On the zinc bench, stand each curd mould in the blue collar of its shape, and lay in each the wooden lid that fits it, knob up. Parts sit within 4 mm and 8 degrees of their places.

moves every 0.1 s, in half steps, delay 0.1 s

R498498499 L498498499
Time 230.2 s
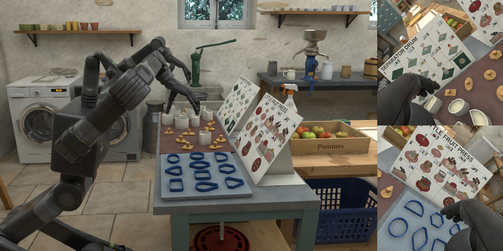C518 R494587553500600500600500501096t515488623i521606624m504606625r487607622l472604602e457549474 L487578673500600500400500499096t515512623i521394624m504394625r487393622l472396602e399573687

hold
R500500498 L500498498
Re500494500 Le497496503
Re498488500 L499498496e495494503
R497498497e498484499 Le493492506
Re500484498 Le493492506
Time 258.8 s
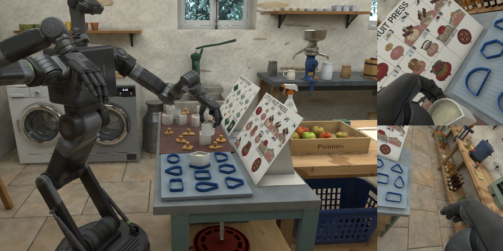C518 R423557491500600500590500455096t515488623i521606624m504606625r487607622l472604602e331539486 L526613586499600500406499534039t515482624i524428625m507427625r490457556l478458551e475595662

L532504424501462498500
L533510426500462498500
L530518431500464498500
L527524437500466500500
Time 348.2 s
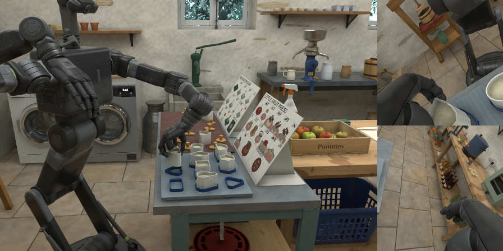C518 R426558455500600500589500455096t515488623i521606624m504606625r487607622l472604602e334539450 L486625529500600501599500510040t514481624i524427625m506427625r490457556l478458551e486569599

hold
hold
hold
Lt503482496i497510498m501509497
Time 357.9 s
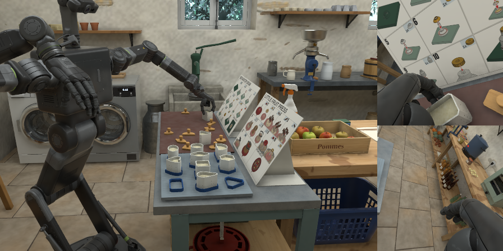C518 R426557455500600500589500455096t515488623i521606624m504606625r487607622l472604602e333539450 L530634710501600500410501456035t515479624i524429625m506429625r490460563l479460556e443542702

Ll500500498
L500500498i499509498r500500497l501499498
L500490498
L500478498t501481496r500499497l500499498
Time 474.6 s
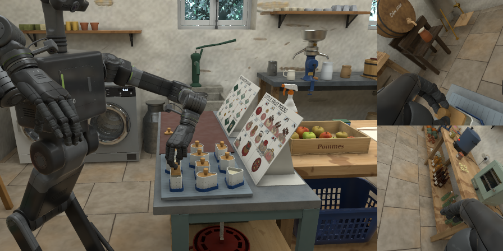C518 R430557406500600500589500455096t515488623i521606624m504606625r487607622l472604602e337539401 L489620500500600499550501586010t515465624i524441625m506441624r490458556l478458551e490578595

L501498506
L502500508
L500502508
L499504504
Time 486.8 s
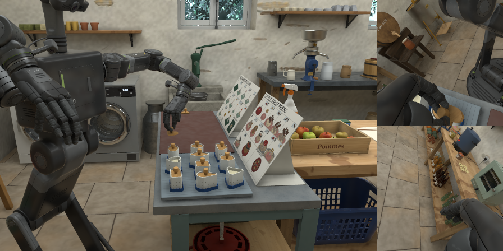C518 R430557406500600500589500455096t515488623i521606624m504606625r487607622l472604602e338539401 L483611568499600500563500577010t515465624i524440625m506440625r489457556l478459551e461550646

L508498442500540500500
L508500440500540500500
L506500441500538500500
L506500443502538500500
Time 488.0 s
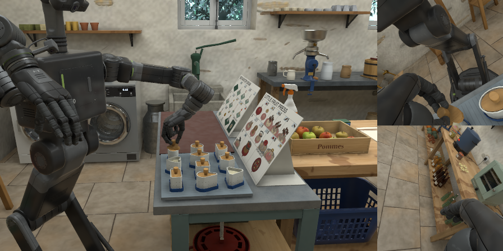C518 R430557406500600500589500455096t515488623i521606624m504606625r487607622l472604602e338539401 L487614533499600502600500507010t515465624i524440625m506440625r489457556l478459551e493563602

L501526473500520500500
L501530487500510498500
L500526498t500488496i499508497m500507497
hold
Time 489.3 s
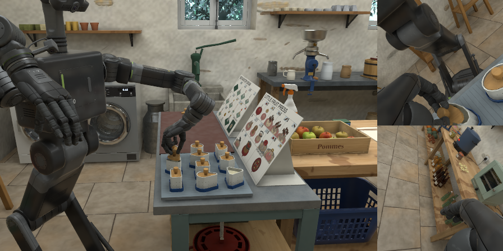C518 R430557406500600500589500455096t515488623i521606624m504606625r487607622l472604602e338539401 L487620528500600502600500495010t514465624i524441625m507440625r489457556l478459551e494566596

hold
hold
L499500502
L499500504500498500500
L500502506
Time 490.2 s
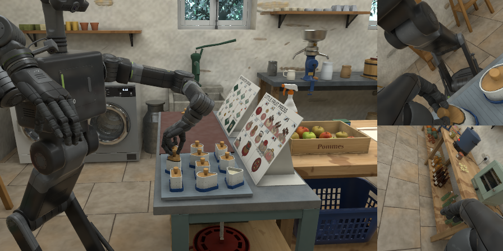C518 R430557406500600500589500455096t515488623i521606624m504606625r487607622l472604602e338539401 L487622529501600502600499496010t515465624i524441625m507440625r489457556l478459551e494566597

L500514500
L500512502
L500510502
L499506502
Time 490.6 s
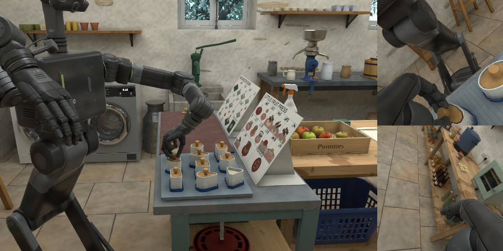C518 R430557406500600500589500455096t515488623i521606624m504606625r487607622l472604602e338539401 L487625529501600502600499496010t515465624i524441625m507440625r489457556l478459551e493568597

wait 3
L500500502t501494498i500503499m500503498
Lt500499500i500500501m500501500
Lt500501500i500499500m500499500
Lt500502500i499498500m500498500
Lt500502500i500498499m500498500
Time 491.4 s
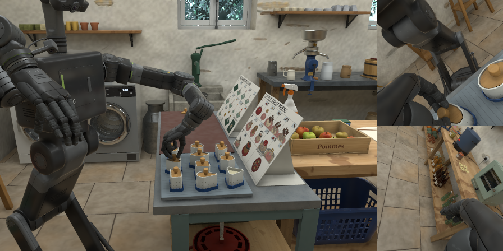C518 R430557406500600500589500455096t515488623i521606624m504606625r487607622l472604602e338539401 L487625529501600502600499496014t515468624i524439626m507438625r489457556l478459551e493568597

Lt500502500i500497500m500497500
Li500498500
Lt500502500m500499500r500501502l500501502
L499486502t500504500i500497500m500497500r500502506l501502505
L499468502i500497500r500501505l500501504
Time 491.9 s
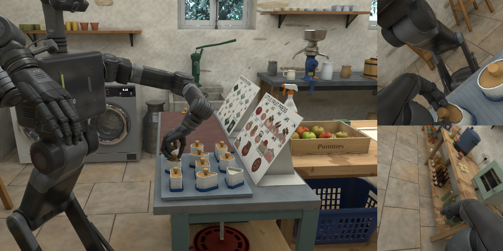C518 R430557406500600500589500455096t515488623i521606624m504606625r487607622l472604602e338539401 L487624529501600502600499496021t514471624i524435625m507435625r490459560l478460554e493568597

L500452502r500501503
L500446502t501501500r500500502l500500502e506472500
L500456502
Lr500500502
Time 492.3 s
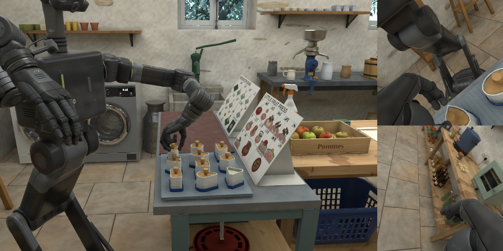C518 R430557406500600500589500455096t515488623i521606624m504606625r487607622l472604602e338539401 L487615529501600502600499496024t515473624i524434625m507433625r490459562l478460556e494563597

Lr500500502l501500502
Lr500500502
Lr500500502
Ll500500501 B499501500
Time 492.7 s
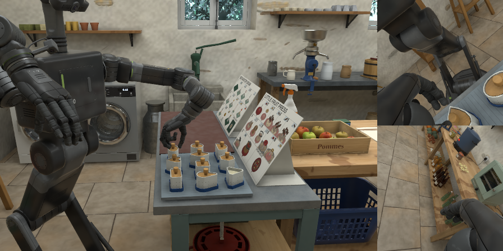C518 R430557406500600500589500455096t515488623i521606624m504606625r487607622l472604602e338539401 L487615529501600502600499496024t515473624i524434625m507433625r490459565l479460558e494563597

B496507500
L499498502r500501501 B489517500
Ll501501501 B482529501
B475540501
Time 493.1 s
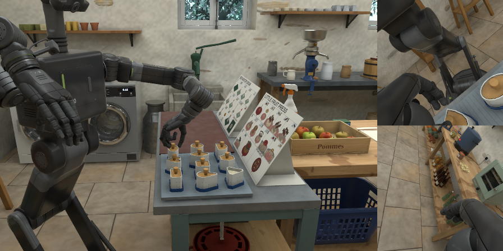C518 R430558414500600501589500455096t515488623i521606624m504606625r487607622l472604602e337539408 L486615538501600502600499496024t515473624i524434625m507433625r490460566l479461560e493563606

B470548501
B467553501
B467553502
B470549501
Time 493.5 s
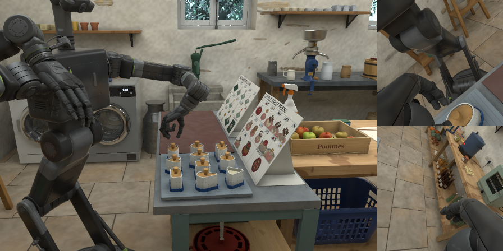C518 R428557440500600499589500455096t515488623i521606624m504606625r487607622l472604602e336539433 L484615563501600501600499497024t515473624i524434625m507433625r490460566l479461560e491563631

B473543501
B479533501
B486522501
B494510500
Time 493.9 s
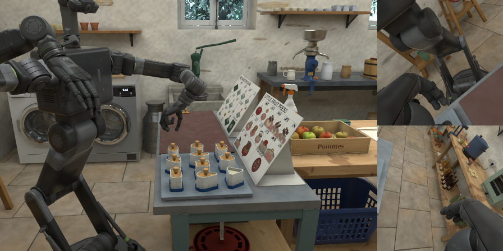C518 R427557457500600499589500455096t515488623i521606624m504606625r487607622l472604602e334539450 L482615581501600501600499497024t515473624i524434625m507433625r490460566l479461560e489563648

hold
hold
hold
hold
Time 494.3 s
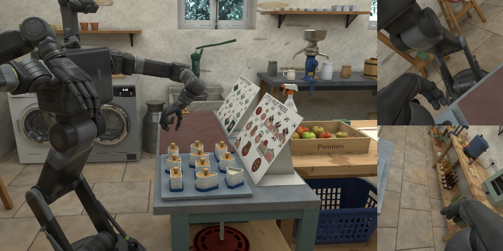C518 R427558455500600500589500455096t515488623i521606624m504606625r487607622l472604602e334539451 L483615579501600502600499497024t515473624i524434625m507433625r490460566l479461560e489563648

hold
hold
hold
hold
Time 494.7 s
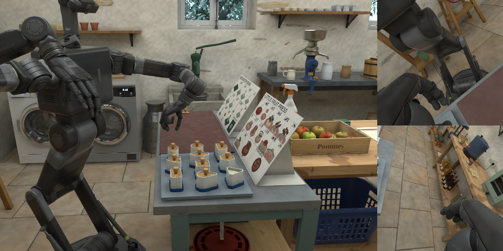C518 R427557456500600500589500455096t515488623i521606624m504606625r487607622l472604602e334539451 L482615580501600502600499497024t515473624i524434625m507433625r490460566l479461560e489563648

hold
L505498513500486500500t500505500i500496500m500496500
L512500530500472500500
L520500548500456500500
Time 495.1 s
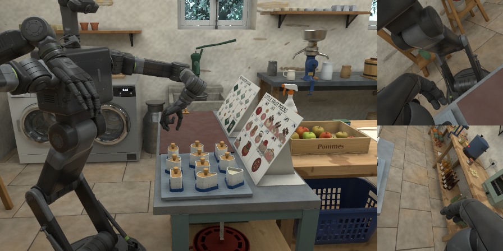C518 R427558456500600500589500455096t515488623i521606624m504606625r487607622l472604602e334539451 L484615582501600502600499506031t515476624i524431625m507430625r490460566l479461560e488563652

L523500560500442500500t500501500
L526498570498434500500
L526498572498430500500
L527500574500428500500
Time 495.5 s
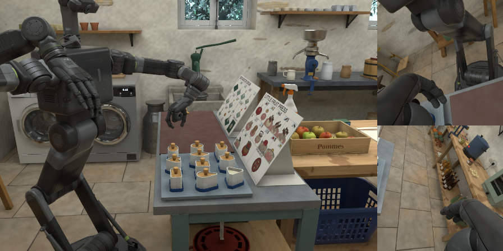C518 R427557456500600500589500455096t515488623i521606624m504606625r487607622l472604602e334539451 L489615595500600502588499548033t515477624i524430625m507429625r490460566l479461560e479561671

L526500572500426500500
L524498570500428500500
L524498570500428500500
L522498573500426500500
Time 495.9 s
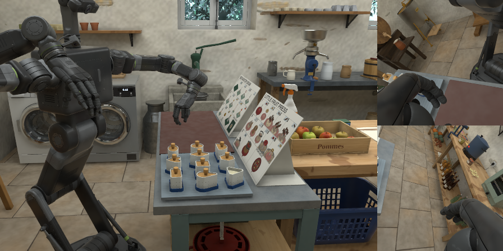C518 R427557456500600500589500455096t515488623i521606624m504606625r487607622l472604602e334539451 L494615610499600502552499586033t515477624i524430625m507429625r490460566l479461560e465555689

L521500573500428498500
L521500573500428498500
L521500573500428500500
L518498570500428500500
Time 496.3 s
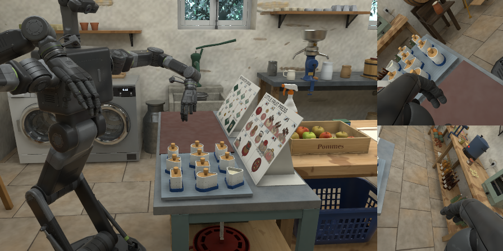C518 R427557457500600500589500455096t515488623i521606624m504606625r487607622l472604602e334539451 L498615625498600501503499600033t515477624i524430625m507429625r490460566l479461560e450547700

L516498572500426500500e427462531
L516498570500428498500e426468527
L514500571500428498500
L512500571500428500500
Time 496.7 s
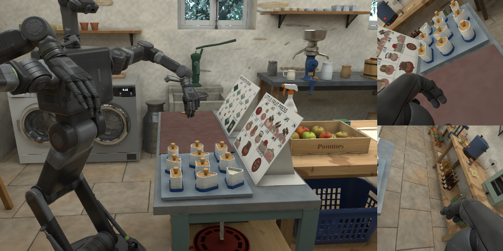C518 R427557457500600500589500455096t515488623i521606624m504606625r487607622l472604602e334539451 L501615640499600500452500588033t515477624i524430625m507429625r490460566l479461560e435539705

L512498571500428500500
L513498569500428500500
L511498569500426500500e465466501
L510500572500426500500e466482503
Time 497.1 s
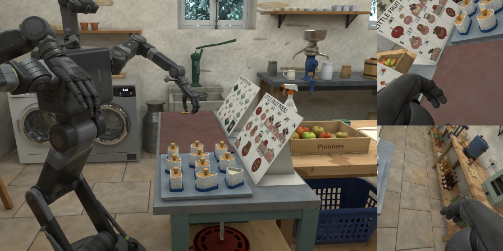C518 R427557457500600500589500455096t515488623i521606624m504606625r487607622l472604602e334539451 L503615655499600499415499553033t515477624i524430625m507429625r490460566l479461560e426531706

L508498572502426500500e466498504
L508500572502426500500e467510508
L508498572500426500500e473518507
L506498573500426500500
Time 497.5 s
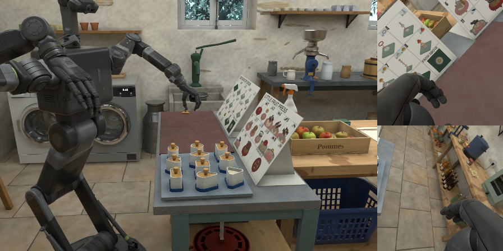C518 R426557457500600500589500455096t515488623i521606624m504606625r487607622l472604602e334539451 L505615670500600499400500504033t515477624i524430625m507429625r490460566l479461560e420532707

L504500571502426500500
L504498571502426500500
L502500572500426502500
L500500572500426502500
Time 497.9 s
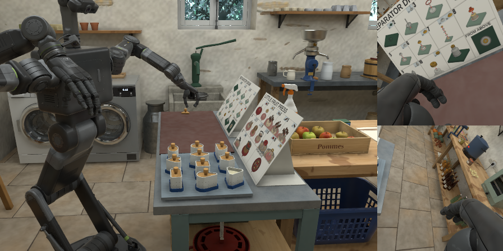C518 R426557457500600500589500455096t515488623i521606624m504606625r487607622l472604602e334539451 L505615685500600499411500454033t515477624i524430625m507429625r490460566l479461560e418535708

L500500572502426501500
L497498571502428501500e519516501
L497498571500426502500e521520501
L495498571500426500500
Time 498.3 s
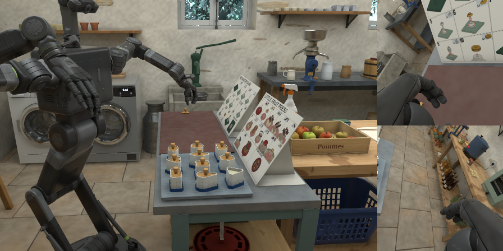C518 R427557457500600500589500455096t515488623i521606624m504606625r487607622l472604602e334539451 L504614700501600499446499416033t515477624i524430625m507429625r490460566l479461560e422538708

L493502572502426501500
L491498572502428501500
L491500572500428502500
L491500570500428502500
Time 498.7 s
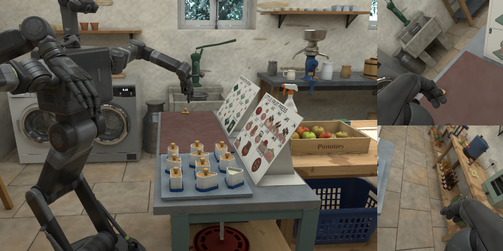C518 R427557457500600500589500455096t515488623i521606624m504606625r487607622l472604602e334539451 L502615715501600499495500400033t515477624i524430625m507429625r490460566l479461560e428540707

L489502571500426502500
L487506571500428500500
L485510572502428500500
L487514569502432501500
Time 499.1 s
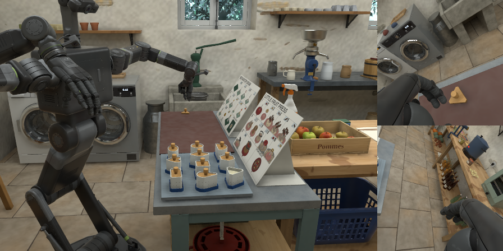C518 R427557457500600500589500455096t515488623i521606624m504606625r487607622l472604602e334539451 L499616730501600499545499411033t515477624i524430625m507429625r490460566l479461560e436543705

L488522565500436502500
L487534555500444502500
L488546544502454500500
L494550526502474500500
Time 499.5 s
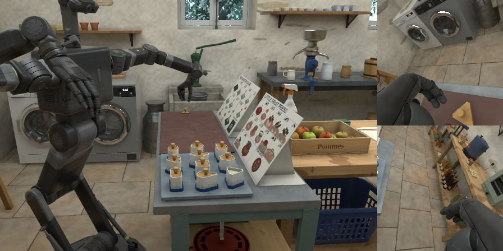C518 R427557457500600500589500455096t515488623i521606624m504606625r487607622l472604602e334539451 L497624742500600499577500436033t515477624i524430625m507429625r490460566l479461560e447547701

L497546511502488500500
L498526500
L500508498
hold
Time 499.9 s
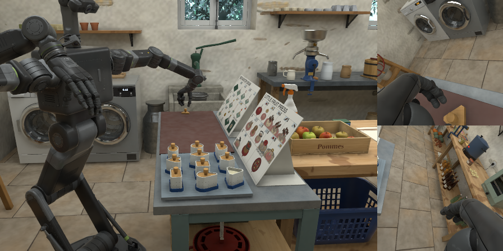C518 R427557457500600500589500455096t515488623i521606624m504606625r487607622l472604602e334539451 L496630744500600500580500441033t515477624i524430625m507429625r490460566l479461560e451550699

hold
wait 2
L502496493
L502496491
hold
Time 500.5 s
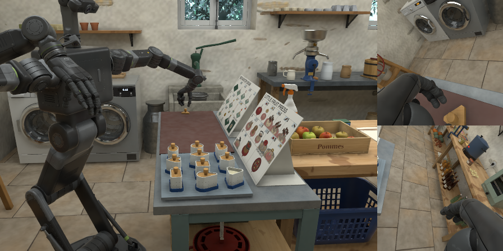C518 R427557457500600500589500455096t515488623i521606624m504606625r487607622l472604602e334539451 L496630743500600500580500440033t515477624i524430625m507429625r490460566l479461560e451550699

hold
hold
L501504498
L502512500
L500518500
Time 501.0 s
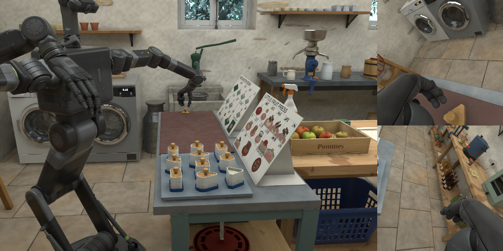C518 R427557457500600500589500455096t515488623i521606624m504606625r487607622l472604602e334539451 L496632744500600500580500440033t515477624i524430625m507429625r490460566l479461560e452550699

L500522500t500497500i500503500m500502500
L501524498t500491500i500509500m500508500
L501522498t500488500i500512500m500511500
L501516496t500489500i500508500m500511500
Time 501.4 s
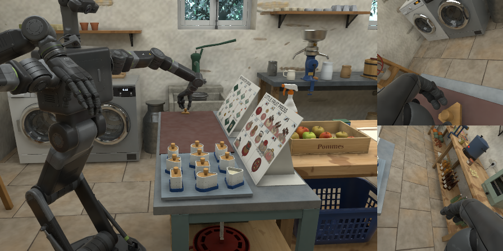C518 R427557457500600500589500455096t515488623i521606624m504606625r487607622l472604602e334539451 L496637744500600500580500440014t515468624i524439626m507438625r490460566l479461560e454552697

L500510498t500496500i500506500m500505500
Lt500500499i500502499m499500500
Lt501494498i499504499m499501499r500500499l500499499
Lt501488496i499505498m499504498r500500497l500500497
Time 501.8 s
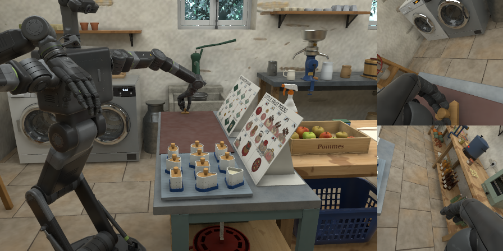C518 R427557457500600500589500455096t515488623i521606624m504606625r487607622l472604602e334539451 L496638744500600500580500440012t515468624i524441626m506440625r490460566l479461560e455553697

Lt501487496i499506498l501500497
Lt501491497i499505498r500500497l501499497
Lr500500497l501499497
hold
